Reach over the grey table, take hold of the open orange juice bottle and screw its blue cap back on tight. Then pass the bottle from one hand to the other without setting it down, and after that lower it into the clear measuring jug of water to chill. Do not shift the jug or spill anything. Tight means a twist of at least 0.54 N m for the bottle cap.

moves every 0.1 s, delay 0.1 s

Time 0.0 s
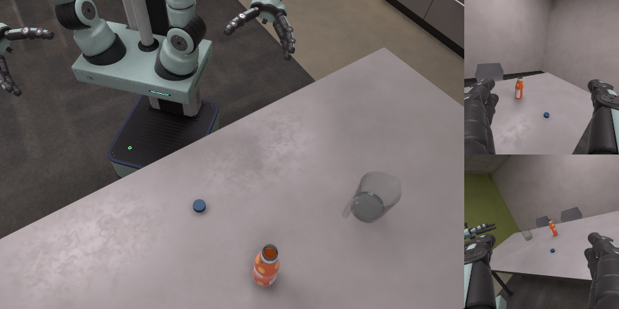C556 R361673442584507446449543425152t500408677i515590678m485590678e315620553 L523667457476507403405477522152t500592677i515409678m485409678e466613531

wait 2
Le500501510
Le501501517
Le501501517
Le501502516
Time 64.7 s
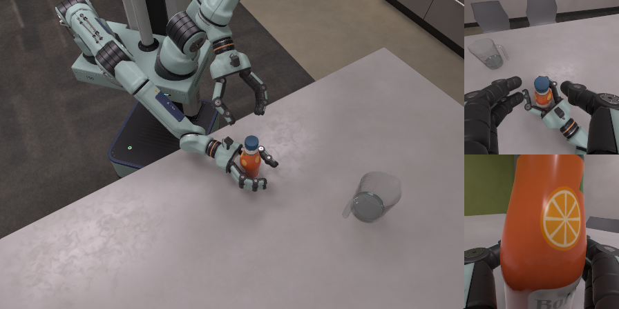C556 R530750397588500452452499412060t500458677i515540678m485541678e409700473 L512698416531567432409500459065t500544677i515457678m485457678e527639544

hold
hold
hold
hold
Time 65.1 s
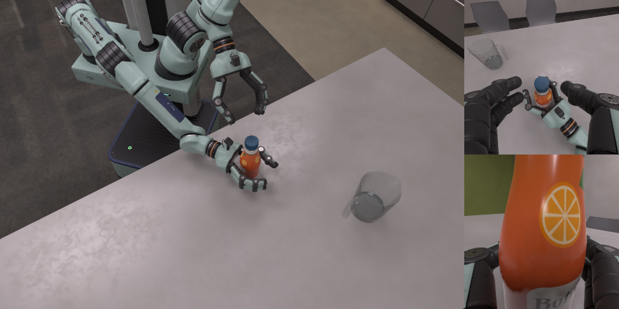C556 R530750397588500452452499412060t500458677i515540678m485541678e409700473 L512697416530567432409500459065t500544677i515457678m485457678e527639544

hold
R499500502t500503500i500497500m500497500 L500500500
R498500503t500505500i500495500m500495500
Rt500505500m500495500
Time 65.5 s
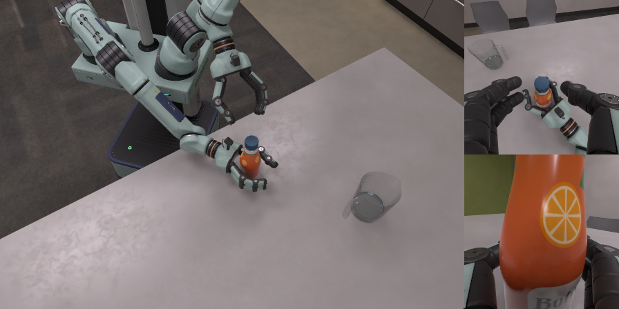C556 R530750397588500452452499412059t500459677i515540678m485540678e409700473 L512698416530567432409500459065t500544677i515457678m485457678e527639544

Rt500505500i500495500m500495500
R500499500t500505500i500495500m500495500
Rt500505500m500495500
Rt500505500i500495500m500495500
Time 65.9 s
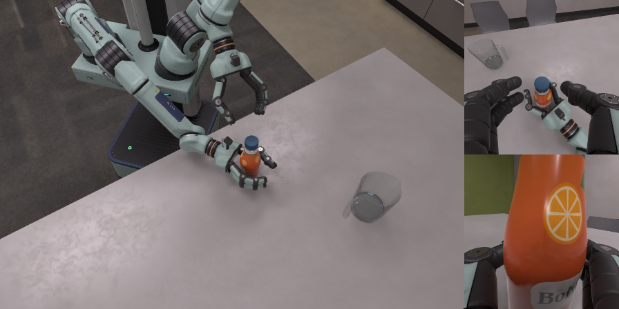C556 R530750398588501452452499412045t500466677i515533678m485533678e409699473 L512698416530567432409500459065t500544677i515457678m485457678e527639544

Rt500505500i500496500m500495500
Rt500505500i500496500m500495500
Rt500505500i500496500m500495500
Rt500505500i500496500m500495500
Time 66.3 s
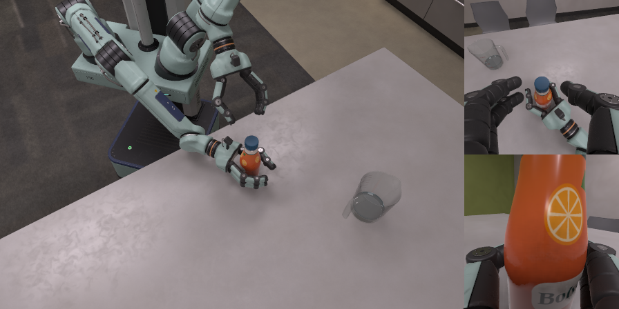C556 R530750398588500452452499412036t500471677i515529678m485528678e409699473 L512698416530567432409500459065t500544677i515457678m485457678e527639544

Rt500505500i500496500m500495500
Rt500505500i500496500m500495500
Rt500505500i500496500m500495500
Rt500505500i500496500m500495500
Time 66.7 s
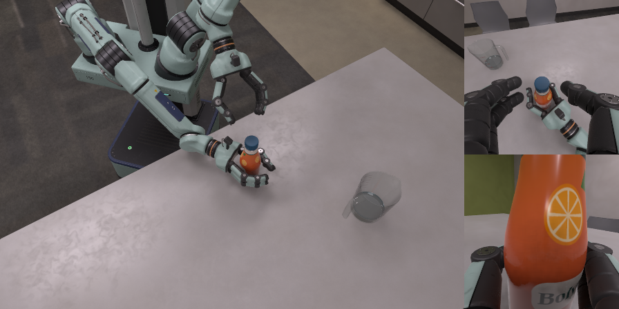C556 R530750398588500452452499412025t500477677i515525678m485523678e409699473 L512698416530567432409500459065t500544677i515457678m485457678e527639544

Rt500505500i500496500m500495500
Rt500505500i500496500m500495500
Rt500505500i500496500m500495500
Rt500505500i500496500m500495500
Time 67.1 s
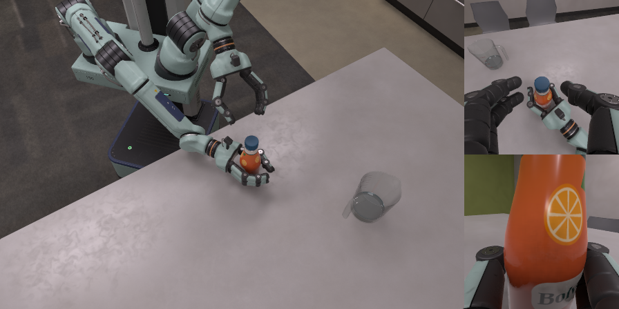C556 R530750398588500452452499412014t500483677i515520678m485517678e409699473 L512698416530567432409500459065t500544677i515457678m485457678e527639544

Rt500505500i500496500m500495500
Rt500505500i500496500m500495500
Rt500499500i500496500m500501500
Ri500496501m500501500
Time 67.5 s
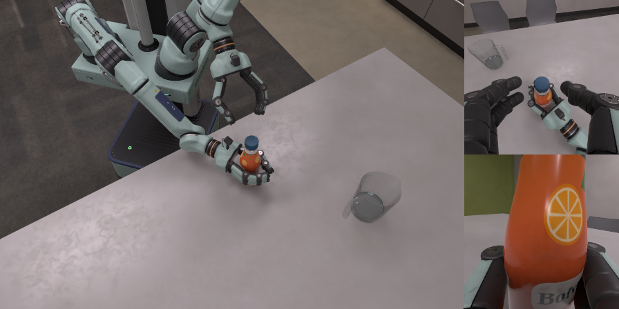C556 R530750398588500452452499412004t500488677i515516678m485512678e409699473 L512698416530567432409500459065t500544677i515457678m485457678e527639544

Rt500501499i500501500m500499499
Rt500510496i500496498m500491497
Rt500519492i500490495m500485494
Rt500522489i500485493m500483493
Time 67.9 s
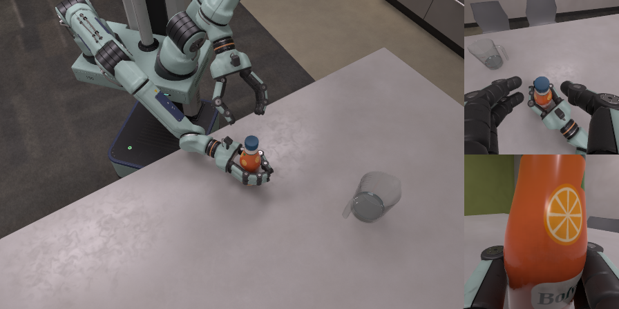C556 R530750398588500452452499412000t500491675i515513677m485510677e409699473 L512698416530567432409500459065t500544677i515457678m485457678e527639544

Rt500517491
Rt500515493i500491497
hold
R499499500i500493498
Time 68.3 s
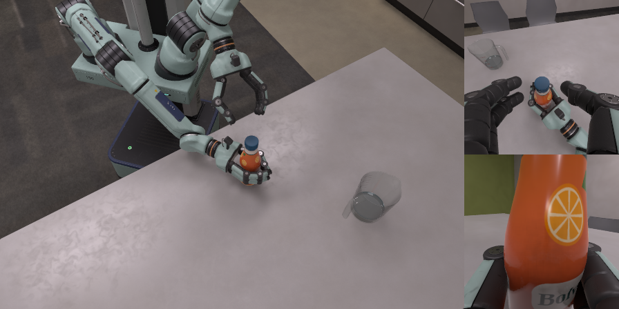C556 R530750398588500452452499412000t500495673i515507675m485506675e409699473 L512698416530567432409500459065t500544677i515457678m485457678e527639544

R499494500
R500488500
R500479499500500499500
R500475499
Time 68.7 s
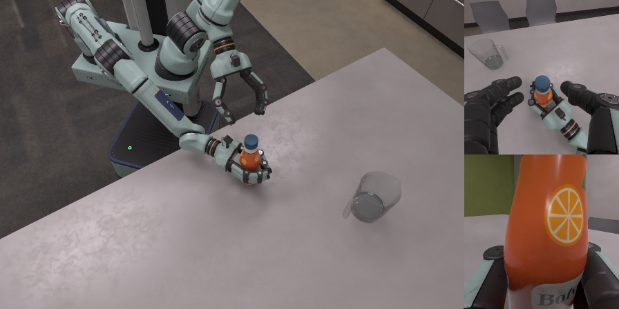C556 R530746398588499452452499412000t500495673i515507675m485506675e408696474 L512698416530567432409500459065t500544677i515457678m485457678e527639544

R500473499
R500473499501499501500
R500479500
R500486499501500502500
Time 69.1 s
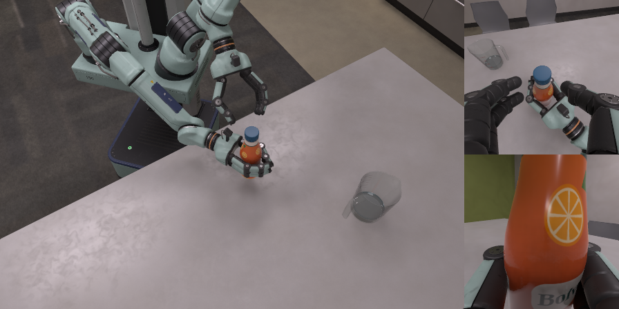C556 R530737397588499452452500412000t500495673i515507675m485506675e407691474 L512698416530567432409500459065t500544677i515457678m485457678e527639544

R500493500
hold
hold
hold
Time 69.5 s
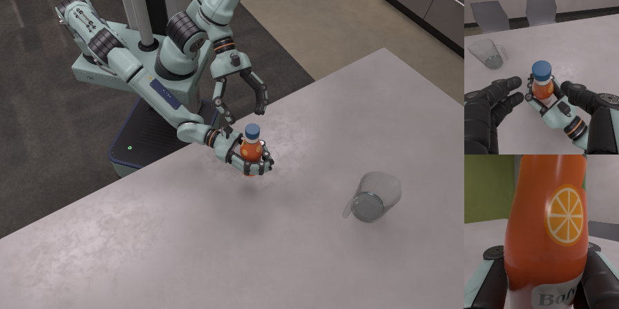C556 R530734397588500452452500412000t500495673i515507675m485506675e406688474 L512698416530567432409500459065t500544677i515457678m485457678e527639544

L501504496t500498500i500502500m500502500
L503508492t500495500i500505500m500505500
L504511487
L506513485501500500500t500496500i500505500m500505500
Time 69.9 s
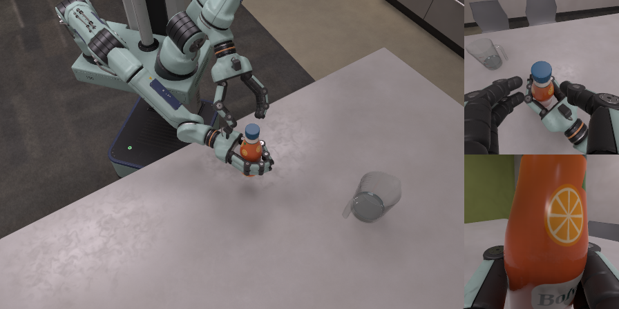C556 R530734397588500452452500412000t500495673i515507675m485506675e406688474 L513700414531567432409500459060t500542677i515459678m485459678e527638542

L506515484t500494499i500504500m500504500e498495482
L506514484t500499500i500501500m500501500
L504511487i500501500m500501500
L503508492
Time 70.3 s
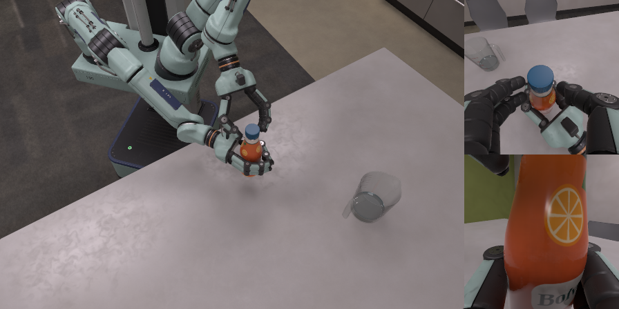C556 R530735397588501452452500412000t500495673i515507675m485506675e406688474 L516706407531568433409500459052t500537676i515463678m485463678e525636535

L501504497
hold
hold
hold
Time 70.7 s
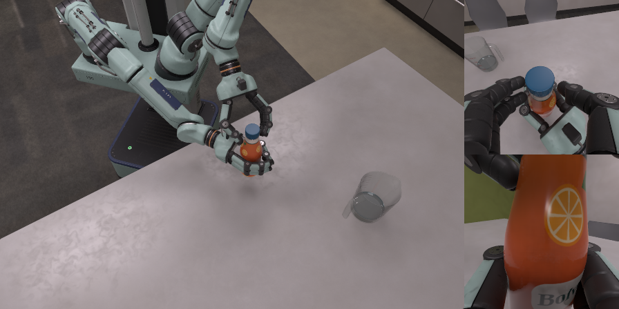C556 R530734397588500452452500412000t500495673i515507675m485506675e406688474 L516708405530567433409500459053t500538677i515463678m485463678e524634532

hold
Lt500498500i500502500m500502500
Lt500495500i500505500m500505500
Lt500495500m500505500
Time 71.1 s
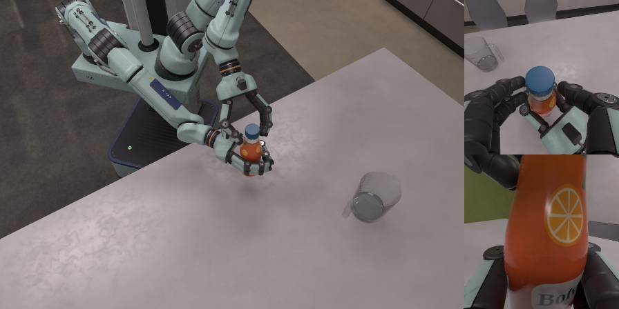C556 R530734397588500452452500412000t500495673i515507675m485506675e406688474 L516708405530567433409500459051t500538677i515464678m485464678e524634532

Lt500495500i500505500m500505500
Lt500495500i500505500m500505500
Lt500495500i500505500m500505500
Lt500495500i500505500m500505500
